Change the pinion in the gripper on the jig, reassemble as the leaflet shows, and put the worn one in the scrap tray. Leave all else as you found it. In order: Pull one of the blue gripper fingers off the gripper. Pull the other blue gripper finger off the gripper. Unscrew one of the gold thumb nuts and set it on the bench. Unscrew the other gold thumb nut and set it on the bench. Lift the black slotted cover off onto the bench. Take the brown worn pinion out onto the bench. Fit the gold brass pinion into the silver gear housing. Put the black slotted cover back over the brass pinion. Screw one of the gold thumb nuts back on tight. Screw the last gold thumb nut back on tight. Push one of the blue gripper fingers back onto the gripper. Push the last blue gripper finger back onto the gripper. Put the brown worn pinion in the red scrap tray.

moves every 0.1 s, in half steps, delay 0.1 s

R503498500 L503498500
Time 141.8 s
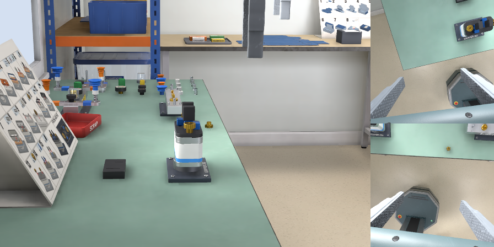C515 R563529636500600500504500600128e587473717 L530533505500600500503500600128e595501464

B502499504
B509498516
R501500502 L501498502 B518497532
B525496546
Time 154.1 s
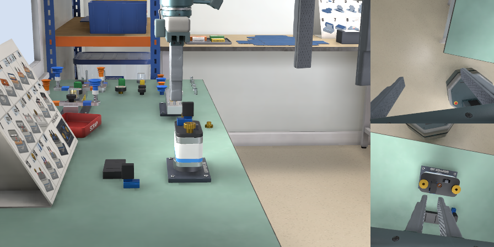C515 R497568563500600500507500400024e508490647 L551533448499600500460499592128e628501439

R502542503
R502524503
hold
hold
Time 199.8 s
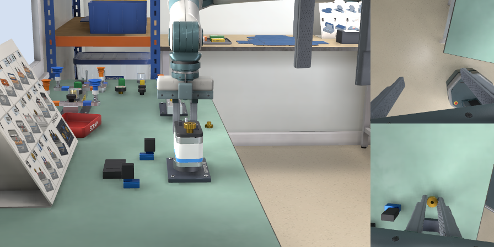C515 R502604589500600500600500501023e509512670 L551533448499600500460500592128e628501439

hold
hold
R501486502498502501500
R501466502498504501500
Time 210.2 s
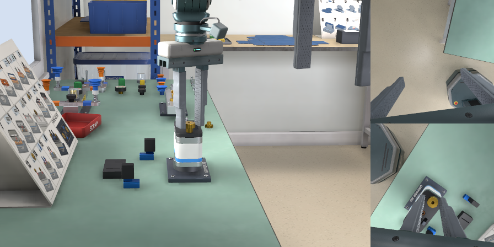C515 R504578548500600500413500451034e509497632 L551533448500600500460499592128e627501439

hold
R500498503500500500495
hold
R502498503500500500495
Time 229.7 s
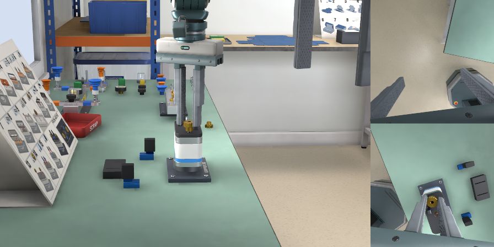C515 R504577548500600500407500537024e509502633 L551533448499600500460499592128e627501439

hold
R500502503501500502515
R500502503501500502510e501496492
R501500502
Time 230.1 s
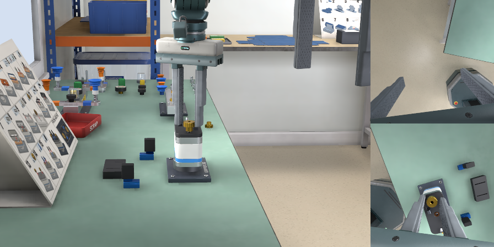C515 R503578548500600500407500537039e509502633 L551533448500600500460499592128e627501439

R501496502498502501500
hold
hold
R502498503500500500505
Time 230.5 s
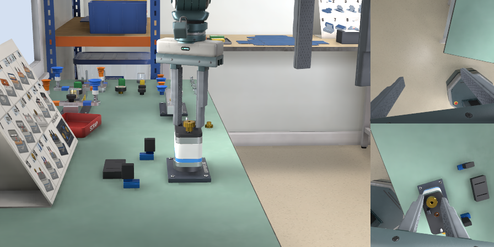C515 R503578548500600500407500537034e509501633 L551533448500600500460499592128e628501439

hold
R501498502500524500500
R501498502500568500500
R501498502500610500500
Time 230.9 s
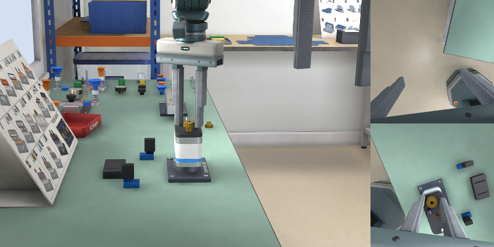C515 R504578548500600500410500544034e509501633 L551533448500600500460499592128e628501439

R502498503500632500500
R502498503500640500500
R502498503498642501500e500496497 Le492502503
R502498503498642501500
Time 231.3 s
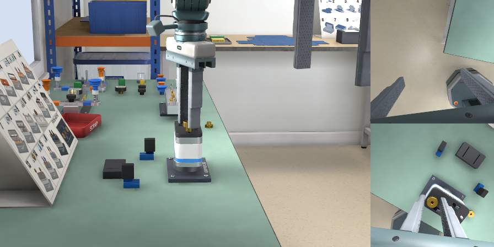C515 R504578548500600500474499596034e509501632 L551533448500600500460499592128e628501439

R501498504498642501500
R502498503499642498500
R502498503499642498500
R501498502499642498500
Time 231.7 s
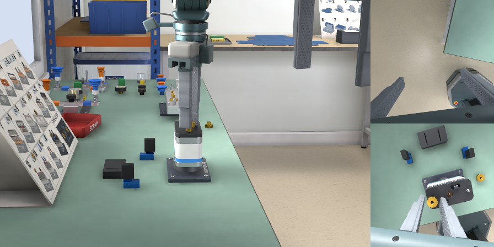C515 R504578548500600500544500590034e509501633 L551533448500600500460499592128e628501439

R501498502498642501500
R501498502498644501500e500496497
R502498503500644500500
R501498504500642500500
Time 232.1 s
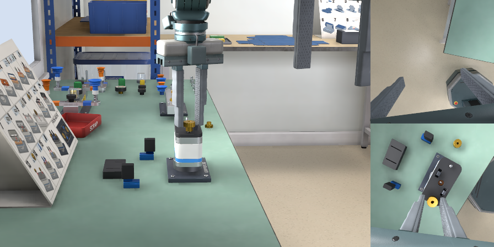C515 R504577548500600500598500517034e509500633 L551533448499600500460499592128e628501439

R502500503500642500500
R501498502498642501500
R501498502498642501500e501494494
R501498504500642500500
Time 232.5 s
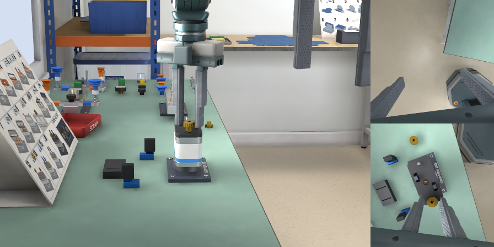C515 R504578548500600500579500439034e509499633 L551533448500600500460499592128e628501439

R501498504500644500500
R502496503500644500500
R501498502500642500500
R502498503500642500500
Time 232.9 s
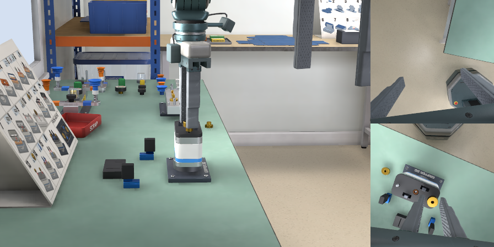C515 R504577548500600500508500400034e509498633 L551533448500600500460499592128e628501439

R502498503500642500500
R502498503498642501500
R502498503500642500500e501492492
R502498503500618500500
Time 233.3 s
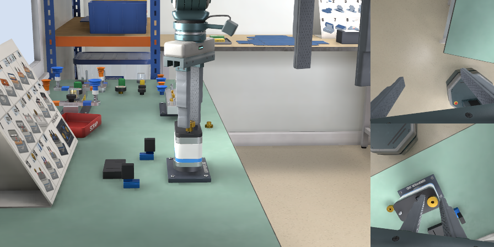C515 R504578548500600500432500426034e509498633 L551533448500600500460499592128e628501439

R501498502500574500500
hold
hold
hold
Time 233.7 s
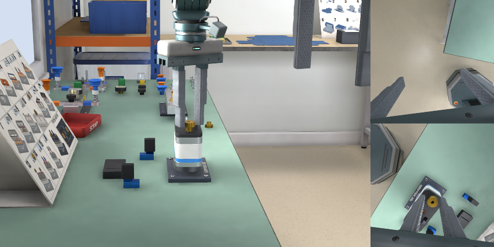C515 R504578548500600500412500452034e509497632 L551533448500600500460499592128e628501439

hold
R502498503500500500495
hold
R502498503500500500495
hold
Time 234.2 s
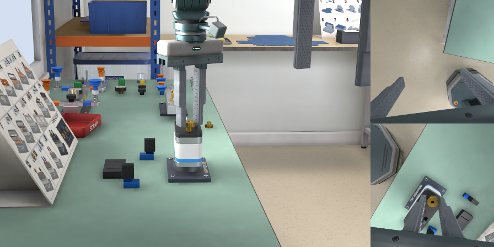C515 R504577548500600500412500452024e509496632 L551533448500600500460499592128e628501439

R500498503500500500495
hold
R500498503500492500500
R500498503500454500500
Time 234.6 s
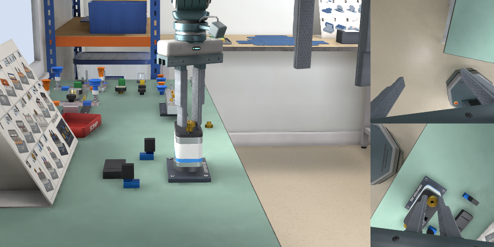C515 R504577548500600500413500452023e509497632 L551533448499600500460499592128e628501439

R500498503500410500495
R500498503500378500500
R501498502500364500500
R502498503500360500500
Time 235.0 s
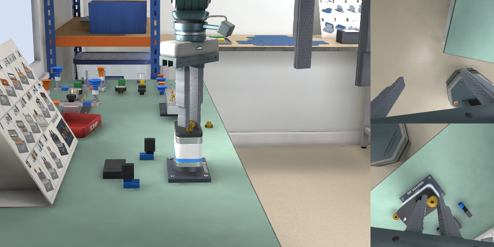C515 R504577548500600500439500421023e509497632 L551533448500600500460499592128e628501439

R502498503500358500500
R502498503500358500500
R501498504500358500500
R501498504500356500500e500504497
